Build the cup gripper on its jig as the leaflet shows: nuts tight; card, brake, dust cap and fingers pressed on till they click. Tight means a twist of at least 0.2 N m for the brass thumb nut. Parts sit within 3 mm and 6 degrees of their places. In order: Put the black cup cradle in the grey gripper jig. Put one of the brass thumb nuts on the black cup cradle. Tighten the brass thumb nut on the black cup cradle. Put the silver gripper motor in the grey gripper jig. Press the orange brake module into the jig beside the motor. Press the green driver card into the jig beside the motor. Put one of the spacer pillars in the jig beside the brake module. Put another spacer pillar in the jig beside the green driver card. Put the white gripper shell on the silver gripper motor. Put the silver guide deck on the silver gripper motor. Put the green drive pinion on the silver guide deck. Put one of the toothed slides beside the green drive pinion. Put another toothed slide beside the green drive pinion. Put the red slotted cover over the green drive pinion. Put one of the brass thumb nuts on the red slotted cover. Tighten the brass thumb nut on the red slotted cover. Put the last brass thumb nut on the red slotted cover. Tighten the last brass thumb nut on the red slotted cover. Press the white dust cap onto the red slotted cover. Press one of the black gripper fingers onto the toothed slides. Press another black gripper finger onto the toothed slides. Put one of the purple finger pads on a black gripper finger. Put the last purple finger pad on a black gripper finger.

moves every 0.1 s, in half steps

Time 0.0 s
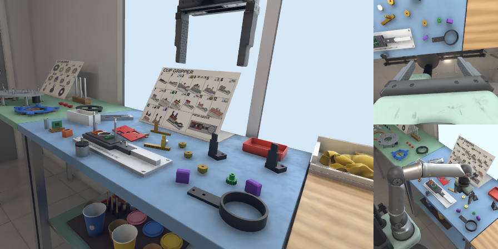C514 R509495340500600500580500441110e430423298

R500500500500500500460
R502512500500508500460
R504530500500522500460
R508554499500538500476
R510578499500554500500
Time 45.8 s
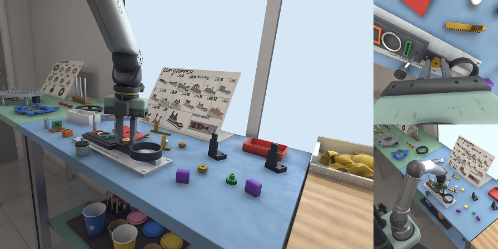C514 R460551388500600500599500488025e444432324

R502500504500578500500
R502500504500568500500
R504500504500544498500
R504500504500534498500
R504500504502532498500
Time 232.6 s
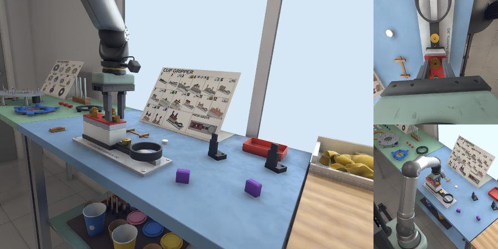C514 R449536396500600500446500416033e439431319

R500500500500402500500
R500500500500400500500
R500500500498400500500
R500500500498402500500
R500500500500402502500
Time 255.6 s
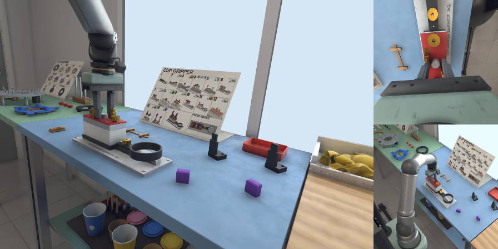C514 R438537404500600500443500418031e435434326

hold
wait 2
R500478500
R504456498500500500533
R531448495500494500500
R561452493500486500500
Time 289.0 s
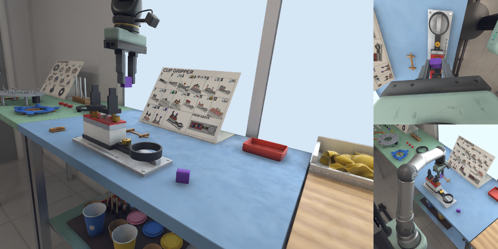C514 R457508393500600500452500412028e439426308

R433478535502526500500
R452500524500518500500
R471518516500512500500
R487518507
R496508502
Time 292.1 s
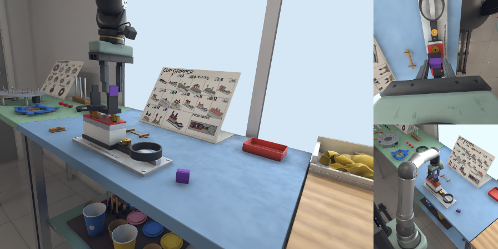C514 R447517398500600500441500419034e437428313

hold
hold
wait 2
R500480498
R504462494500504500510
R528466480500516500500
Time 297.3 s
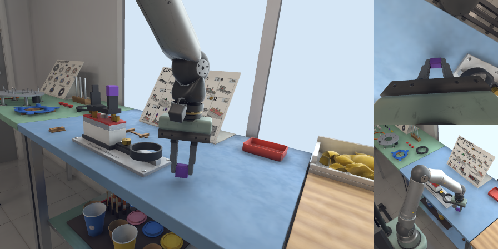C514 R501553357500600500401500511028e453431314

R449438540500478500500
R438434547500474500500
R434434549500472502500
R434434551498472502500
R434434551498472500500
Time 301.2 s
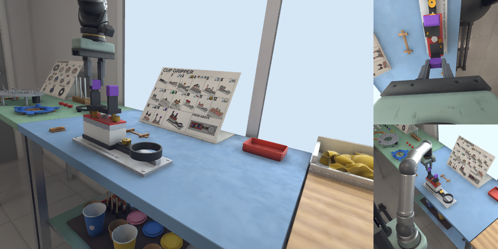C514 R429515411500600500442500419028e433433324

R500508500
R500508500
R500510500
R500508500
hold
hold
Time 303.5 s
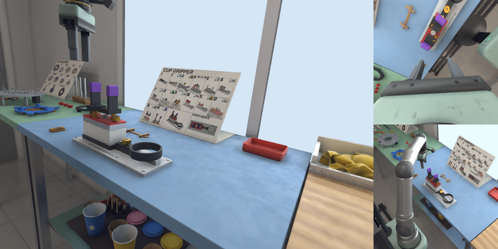C514 R422496402500600500509500400060e433428313

R495494494500484500500
hold
R500502500
hold
hold
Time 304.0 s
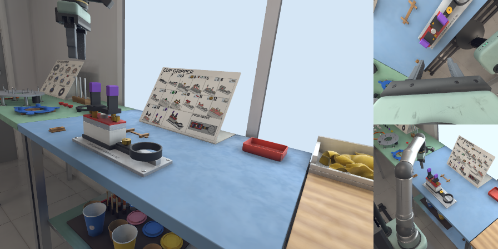C514 R421495401500600500516500401060e433428312

hold
hold
hold
hold
hold
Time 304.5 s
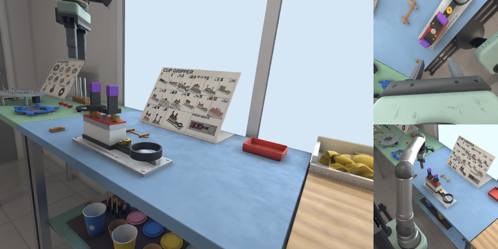C514 R421496401500600500516500401060e433428312

hold
hold
hold
hold
hold
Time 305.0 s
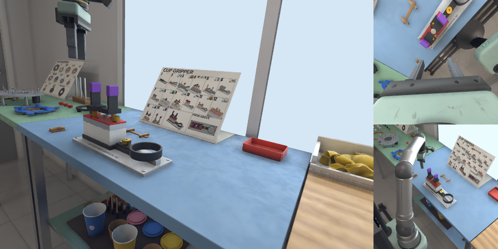C514 R421496401500600500516500401060e433428312

done
